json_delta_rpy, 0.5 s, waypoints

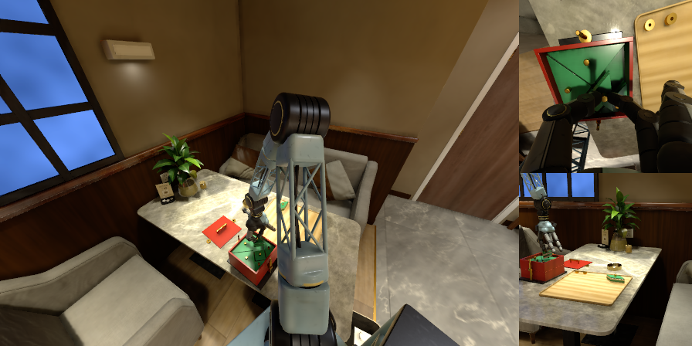R 504 -197 191, 0 0 -100, 11 -99 0, 8, tips 0 -18 175, 30 106 172, 0 13 178, -30 107 171. Base. Camera 12 150 1001, 67 -50 -55, -60 -80 0

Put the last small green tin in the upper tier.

{"arm": {"position": {"x": 0.2, "y": -1.2, "z": -31.9}, "rotation": {"roll": 0.1, "pitch": 0.1, "yaw": 0.2}, "grip": 0.00, "thumb": {"thumb_x": 0.0, "thumb_y": 7.8, "thumb_z": -2.6}, "index": {"index_x": 0.0, "index_y": 3.4, "index_z": -2.6}, "middle": {"middle_x": 0.0, "middle_y": -13.2, "middle_z": -5.5}, "ring": {"ring_x": 0.0, "ring_y": 1.7, "ring_z": -0.9}}}
